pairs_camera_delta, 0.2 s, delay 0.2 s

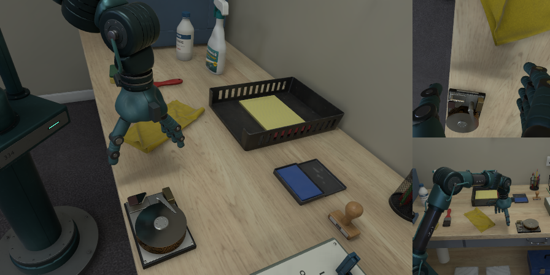R -135 16 598, -4 79 61, 78 -35 51, 126, tips 0 -74 144, 35 71 146, 12 71 147, -12 71 147, -35 71 147. Camera 483, 9 -78 -62

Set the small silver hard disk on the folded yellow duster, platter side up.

position x=+13 y=+54 z=-72 rotation rx=-1.1 ry=+6.8 rz=+3.4 grip=-1 thumb thumb_x=+0 thumb_y=+0 thumb_z=+0 index index_x=+0 index_y=+0 index_z=+0 middle middle_x=+0 middle_y=-1 middle_z=+0 ring ring_x=+0 ring_y=+0 ring_z=+0 little little_x=+0 little_y=+0 little_z=+0
